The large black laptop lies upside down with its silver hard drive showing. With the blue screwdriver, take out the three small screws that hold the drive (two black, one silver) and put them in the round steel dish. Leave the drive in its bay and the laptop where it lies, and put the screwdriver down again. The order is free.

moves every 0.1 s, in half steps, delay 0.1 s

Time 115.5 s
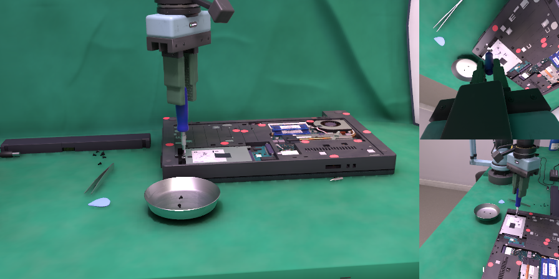C520 R486549437500600500543500590019

R500496500500540500500
R502496499500592500500
R502498499500618500500
R503498501500624500500
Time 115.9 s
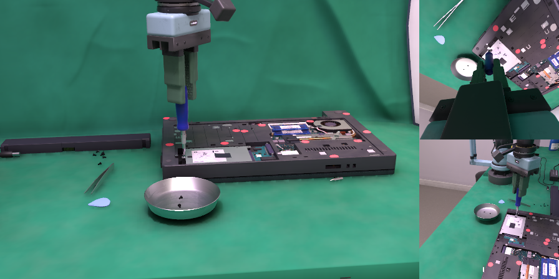C520 R487548437500600500571500570019

R501500502500626500500
R500500500500626500500
R500500500500626500500
R502500499500626500500
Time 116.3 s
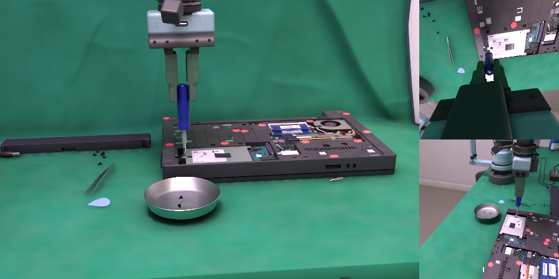C520 R487548437500600500599500490019

R502500499500626500500
R501500497500628500500
R499500498500628500500
R499500498500626500500
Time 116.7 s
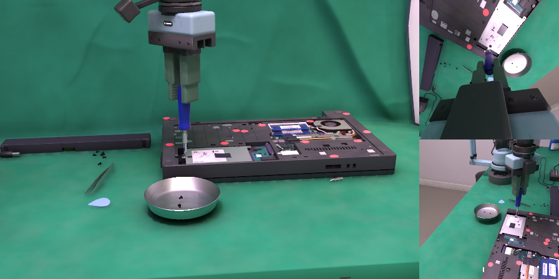C520 R487548437500600500556500417019

R500500500500626500500
R500500500500626500500
R500500500500626500500
R499500498500626500500
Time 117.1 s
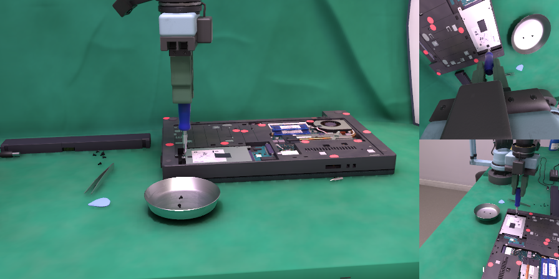C520 R487548437500600500471500404019

R499500498500628500500
R497500499500626500500
R498500501500626500500
R498500501500628500500
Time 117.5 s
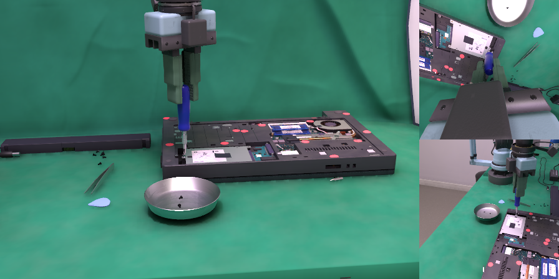C520 R487548437500600500408500461019

R498498501500626500500
R498500501500618500500
R500502500500578500500
R501504502
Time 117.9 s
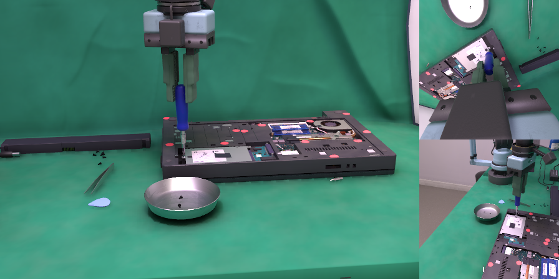C520 R486548437500600500409500542019

R500506500
R500506500500500500500
hold
hold
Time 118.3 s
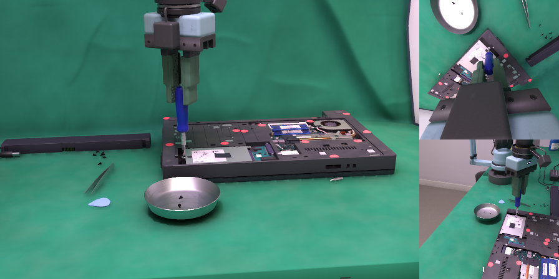C520 R486549437500600500412500548019

R502504499500452500500
R502504499499402498500
R502504499499376498500
R502504499499372498500
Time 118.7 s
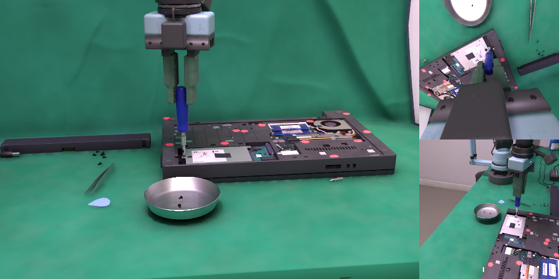C520 R486549437500600500400500498019

R502504499500372500500
R504504498500372500500
R504504498500370500500
R502504499501370497500
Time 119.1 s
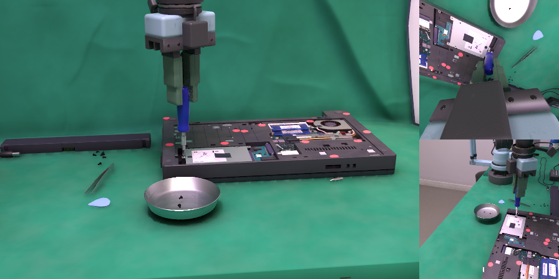C520 R487549437499600500438499421019

R503504501501372497500
R503504501499372498500
R503504501499370498500
R503504501501370497500
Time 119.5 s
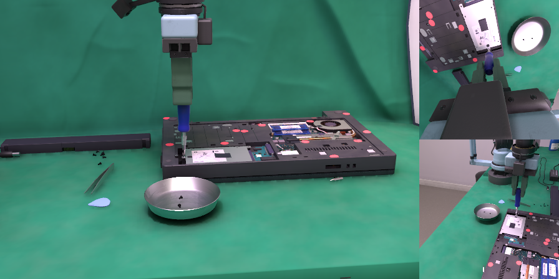C520 R487549437499600500522500402019

R501504502501372497500
R501504502501374497500
R501504502502372499500
R501504502500372500500
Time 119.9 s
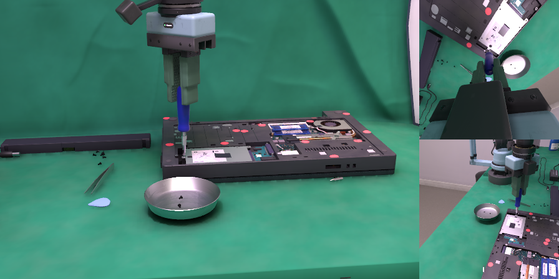C520 R487549437500600500589500455019

R501504502502372499500
R501504502502370499500
R500504500502370499500
R498504501502372499500
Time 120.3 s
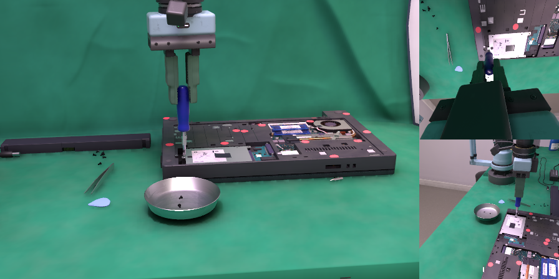C520 R487549437499600500591501540019

R498504501502372499500
R500504500500380500500
R500500500500422500500
R500496500500474500500
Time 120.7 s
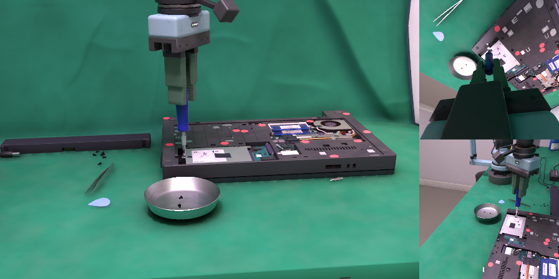C520 R487549437500600500539500592019

R500496500500540500500
R501496502500592500500
R501498502500618500500
R500498500500624500500
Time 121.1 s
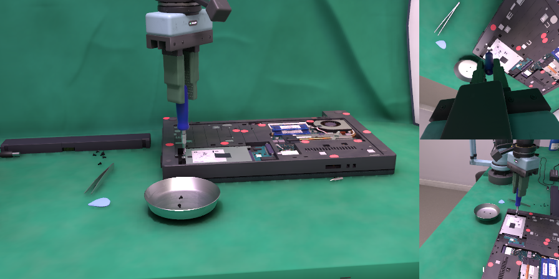C520 R487548437500600500579500562019

R502500499500626500500
R502500499500628500500
R502500499500626500500
R500500500500626500500
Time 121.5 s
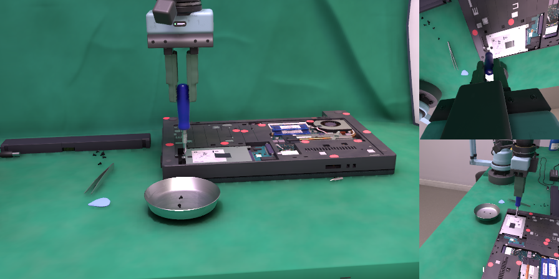C520 R487548437500600500598500479019

R500500500500626500500
R500500500500626500500
R501500497500626500500
R501500497500624500500
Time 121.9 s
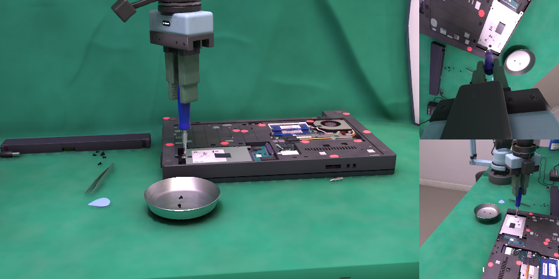C520 R487548437500600500546500411019

R499500498500628500500
R500500500500628500500
R500500500500626500500
R499498498500626500500
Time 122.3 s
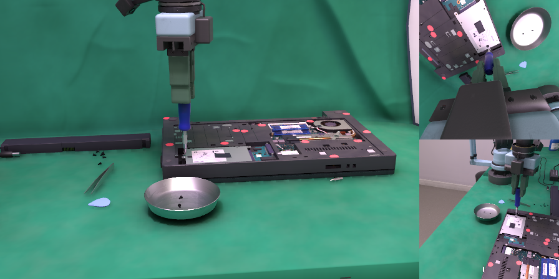C520 R487548437500600500461500408019

R497498499500626500500
R497500499500628500500
R498500501500626500500
R500500500502626499500
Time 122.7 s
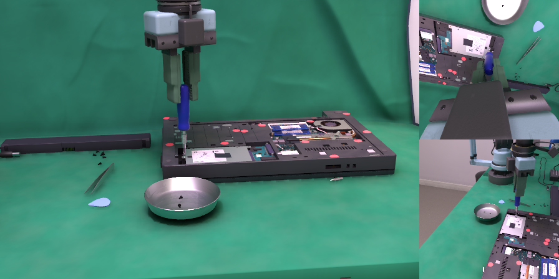C520 R487548437500600500404500472019

R500500500502626499500
R498500501500618500500
R498502501500578500500
R501504502
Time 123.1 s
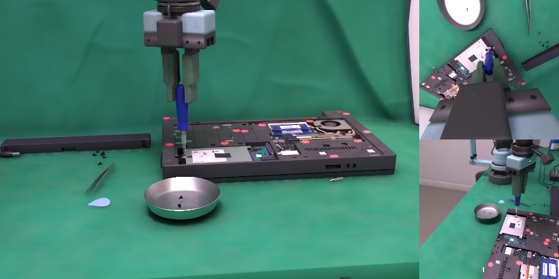C520 R486548437500600500411500546019

R500506500500506500500
R500506500
hold
hold
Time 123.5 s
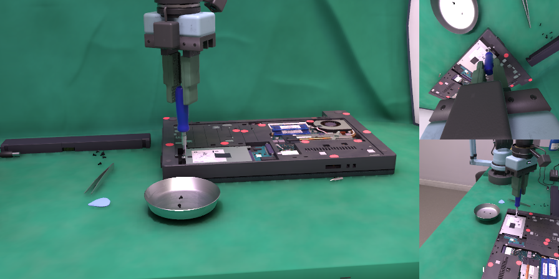C520 R487549437500600500412500548019

R499504498500452500500
R497504497500402500500
R497504499498376501500
R499504498498372501500
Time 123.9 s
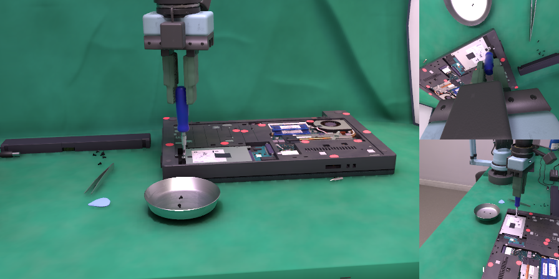C520 R486549437501600501400501497019

R501504497498372501500
R502504499498372501500
R502504499498372501500
R502504499498372501500
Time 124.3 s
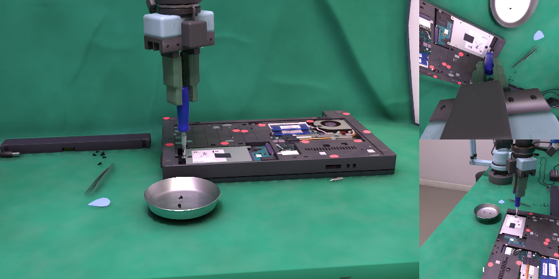C520 R487549437500600501439500421019

R502504499497372499500
R502504499499372498500
R502504499499372498500
R503504501499372498500
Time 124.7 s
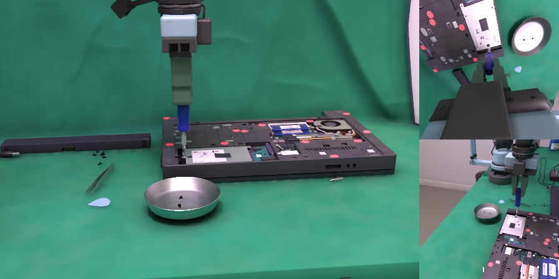C520 R487549437499600501522501402019

R503504501499372498500
R503504501499372498500
R501504502501372497500
R501504502501374497500
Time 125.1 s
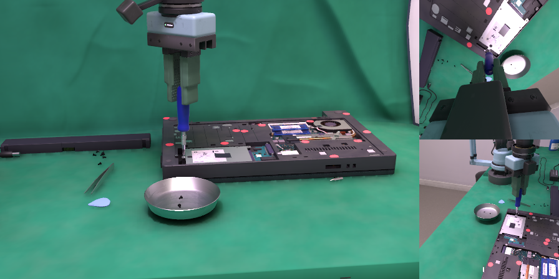C520 R487548437499600500589501455019

R501504502501372497500
R501504502501370497500
R501504502502370499500
R501504502502370499500
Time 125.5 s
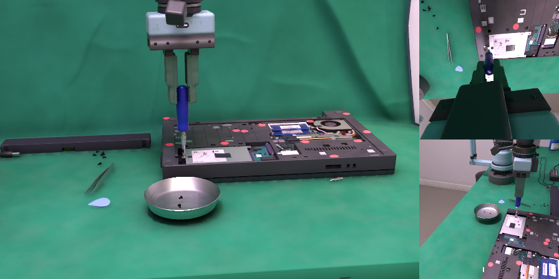C520 R486548437500600500592501540019

R500504500502372499500
R498504501502380499500
R500500500502422499500
R501496502500474500500
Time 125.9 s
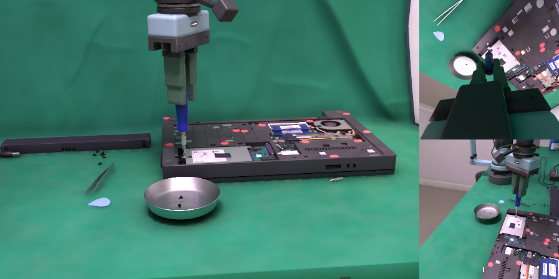C520 R486548437500600500539500592019

R501496502500540500500
R501496502500592500500
R500498500500618500500
R502498499500626500500
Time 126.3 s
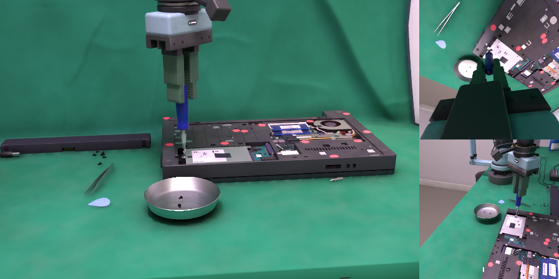C520 R487548437500600500578500562019

R502500499500626500500
R502500499500628500500
R502500499500626500500
R502500499500626500500
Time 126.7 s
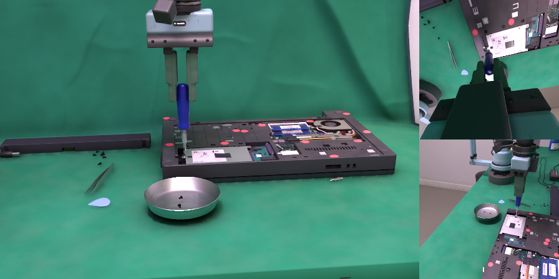C520 R487548437500600500598500479019

R500500500500626500500
R499500498500626500500
R499500498500628500500
R499500498500624500500
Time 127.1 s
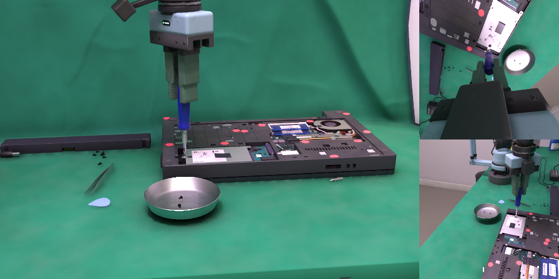C520 R487548437500600500546500411019

R500500500500626500500
R500500500500628500500
R500500500500628500500
R499500498500626500500
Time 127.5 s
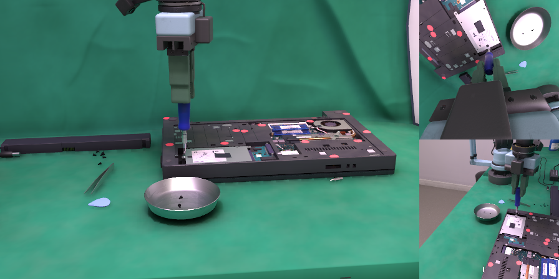C520 R487548437500600500461500408019

R499500498500626500500
R497498499500628500500
R498498501500626500500
R498500501500628500500
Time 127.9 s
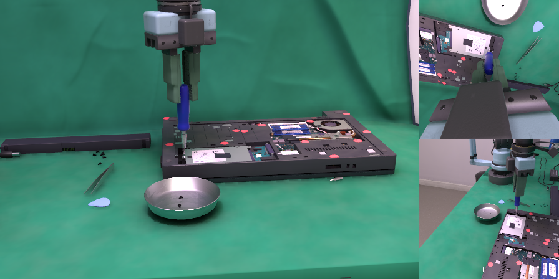C520 R487548437500600500404500472019

R498500501500626500500
R500500500500618500500
R500502500499576498500
R500504500499532498500
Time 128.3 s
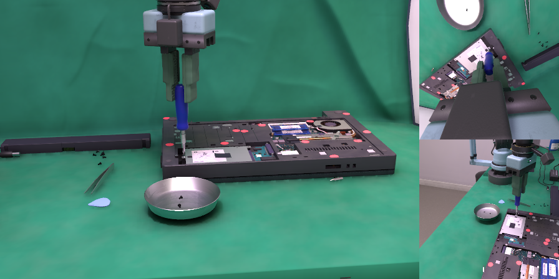C520 R486548437500600500411500546019

R500506500500506500500
R500506500
hold
hold
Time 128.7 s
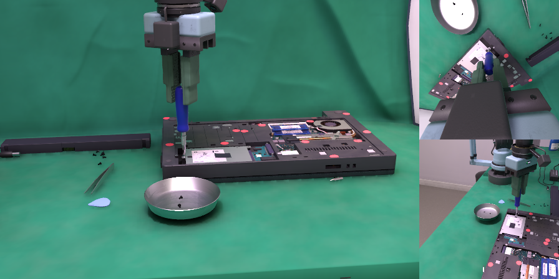C520 R486548437500600500412500548019

R500504500500454500500
R500504500500408500500
R500504500500382500500
R500504500500380500500
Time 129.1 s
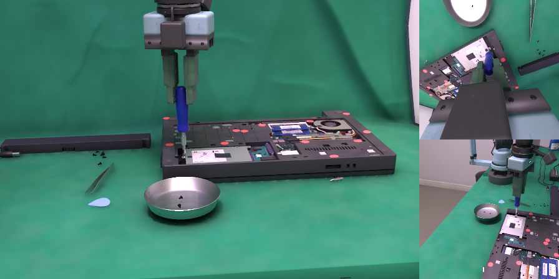C520 R487549437500600500400500500019

R502504499500378500500
R503504501500376500500
R501504502500378500500
R501504502500380500500
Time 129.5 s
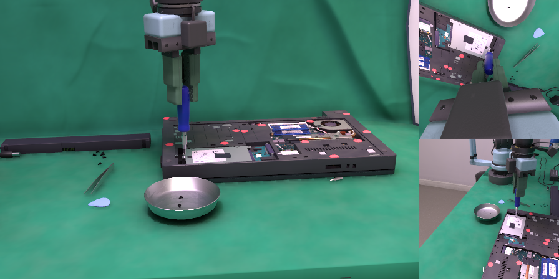C520 R487548437500600500433500426019

R500504500500378500500
R500504500500376500500
R501504502500378500500
R501504502500378500500
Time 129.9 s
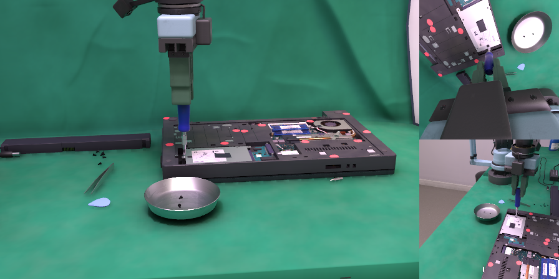C520 R487548437500600500511500401019

R501504502500380500500
R501504502500380500500
R501504502499378498500
R500504500499378498500
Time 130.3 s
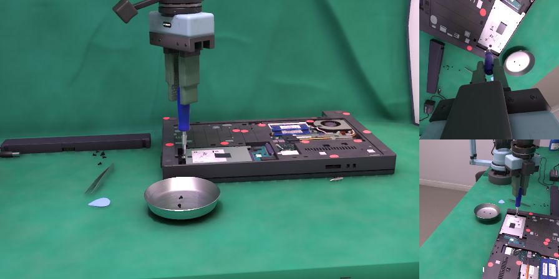C520 R487548437499600500581500441019

R500504500502378499500
R500504500500378500500
R500504500499380498500
R500504500501380497500
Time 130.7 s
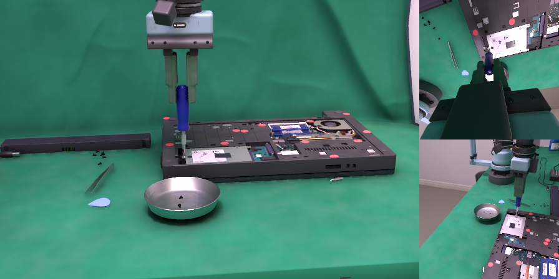C520 R487548437500600500598500521019

R500504500502378499500
R500504500500378500500
R500504500500378500500
R500504500502380499500
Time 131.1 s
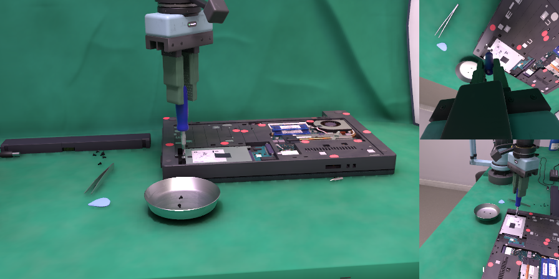C520 R486548437499600500550501587019

R500504500502380499500
R500504500502386499500
R500500500500426500500
R500498500500468500500
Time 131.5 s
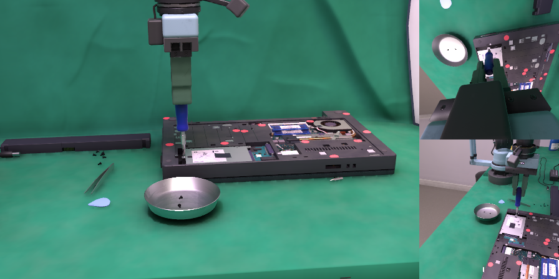C520 R486548437500600500480500598019

R500494500
R500490500
R500484500
R500480500
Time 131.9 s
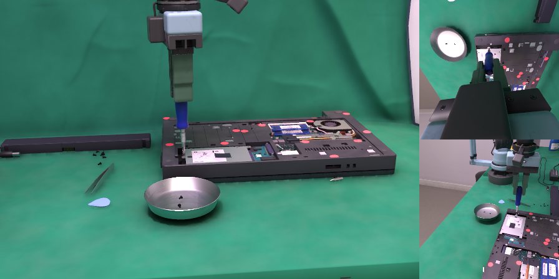C520 R486547437500600500477500597019

R500484500
hold
hold
hold
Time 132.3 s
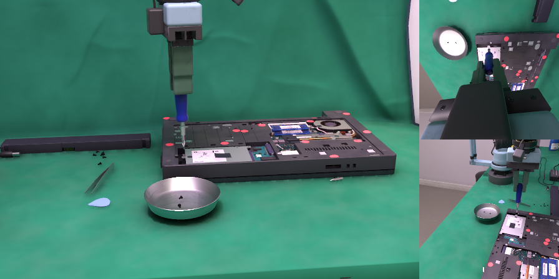C520 R486544437500600500477500597019

R500498489500512500500
R496494476500526500500
R493492451500550500500
R491494430500572500500
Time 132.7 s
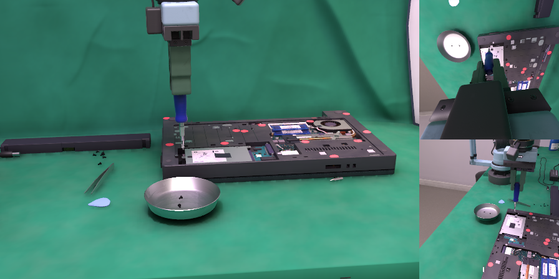C520 R486544432500600500495500600019

R490498413500590500500
R488502408500596500500
R490508411498592501500
R490514422498582501500
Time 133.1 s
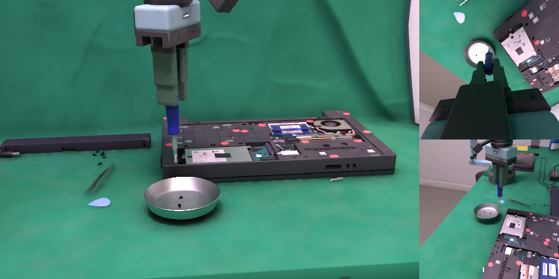C520 R484544415500600501555499583019

R494516442498560501500
R496514465498536501500
R498510486498516501500
R498504496
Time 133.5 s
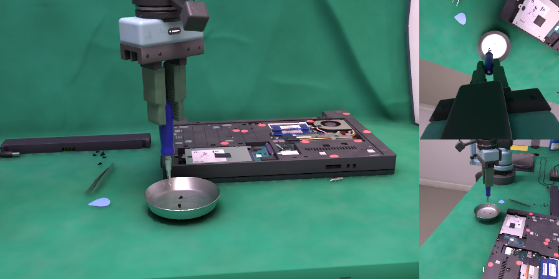C520 R483547406500600500578500563019

R500500500
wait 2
R500506500
R500512500
R500520500
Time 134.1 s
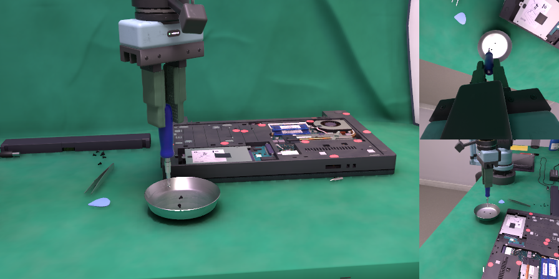C520 R483548406500600500578500563019

R500526500
R500524500
R500518500
hold
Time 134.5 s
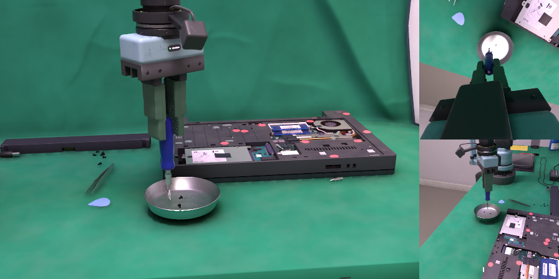C520 R483552406500600500578500563019

hold
R500500500
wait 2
R500492500500504500500
R501484497500510500500
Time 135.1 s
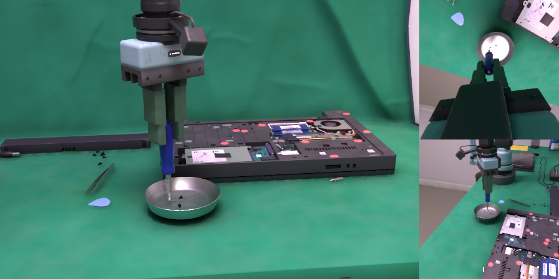C520 R482553406500600500578500563019

R511470491500520500500
R524464479500530500500
R543464463500540500500
R560474447499550498500
